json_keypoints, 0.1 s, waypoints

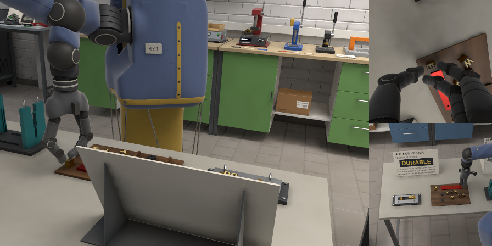R 668 -371 932, 0 0 -100, -52 86 1, 12, tips 0 -26 176, 15 24 178, -15 -7 164. Base. Camera 1599 -322 1358, -90 26 -35, 26 97 4
{"arm": {"points": [668.7, -371.6, 1051.8, 676.7, -384.6, 931.7, 660.2, -357.5, 931.9], "thumb": [0.0, -25.8, 176.2], "index": [15.2, 24.0, 178.5], "middle": [-15.2, -7.2, 163.6]}, "base": [0.0, 0.0, 0.000]}

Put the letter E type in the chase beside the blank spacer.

{"arm": {"points": [668.0, -372.0, 1040.2, 676.4, -384.0, 920.2, 660.5, -358.1, 920.3], "thumb": [0.0, -26.1, 176.2], "index": [15.2, 24.3, 178.6], "middle": [-15.2, -7.7, 164.0]}, "base": [0.1, 0.1, 0.001]}
